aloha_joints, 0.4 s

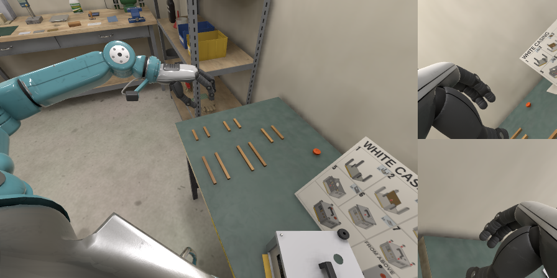R joints 1 101 -56 106 20 -68 145, 226 -709 1018, 3 -38 -93, 6 -92 38, 42, tips 15 19 124, 24 76 125, 6 75 125. L joints 44 73 -41 106 122 -39 -49, 478 264 1199, 29 -41 -87, -50 71 -50, 41, tips 15 -19 124, 24 -75 125, 6 -75 125. Torso joints 459. Base. Head 28 48. Camera 98 37 1515, 59 32 -74, 47 -88 0
[0.770, 1.279, -0.720, 1.845, 2.132, -0.689, -0.847, 0.43, 0.015, -0.019, 0.124, 0.024, -0.075, 0.125, 0.006, -0.075, 0.125, 0.026, 1.769, -0.985, 1.844, 0.349, -1.189, 2.536, 0.43, 0.015, 0.019, 0.124, 0.024, 0.076, 0.125, 0.006, 0.075, 0.125, 0.459, 0.000, 0.000, 0.000, 0.492, 0.831]

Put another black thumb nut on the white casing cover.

[0.771, 1.278, -0.720, 1.843, 2.131, -0.691, -0.847, 0.43, 0.015, -0.018, 0.124, 0.024, -0.075, 0.125, 0.006, -0.075, 0.125, 0.026, 1.771, -0.987, 1.846, 0.346, -1.188, 2.540, 0.43, 0.016, 0.019, 0.124, 0.024, 0.076, 0.125, 0.006, 0.075, 0.125, 0.459, 0.002, -0.004, 0.049, 0.491, 0.831]
